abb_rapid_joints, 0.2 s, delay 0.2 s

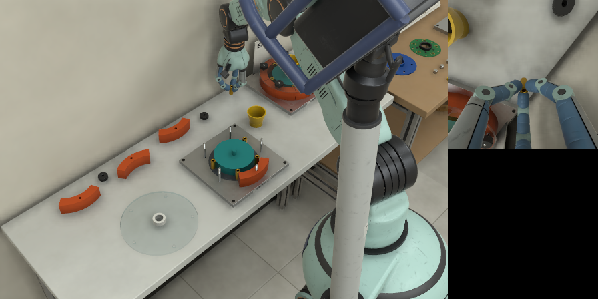R joints 26 46 76 5 49 -20, 540 -272 892, 4 -1 -100, 99 -15 4, 8, tips 0 -11 147, 11 6 146, -11 6 147. Torso joints 288. Base. Camera -211 755 1932, 42 -55 -72, -79 -61 1
MoveAbsJ [26.3,46.5,75.8,4.9,49.3,-20.3], vmax, fine, tool0;
g_MoveTo 7.7;
Set_thumb [0.0,-10.6,146.9];
Set_index [10.8,6.0,146.0];
Set_middle [-10.8,6.5,146.9];
Set_torso [287.7];
Set_base [0.0,0.0,0.0];

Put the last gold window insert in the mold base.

MoveAbsJ [25.6,39.2,83.1,4.8,49.5,-15.6], vmax, fine, tool0;
g_MoveTo 0.0;
Set_thumb [0.0,-3.1,143.3];
Set_index [2.5,1.6,141.6];
Set_middle [-1.5,0.0,141.5];
Set_base [0.0,-0.1,0.0];
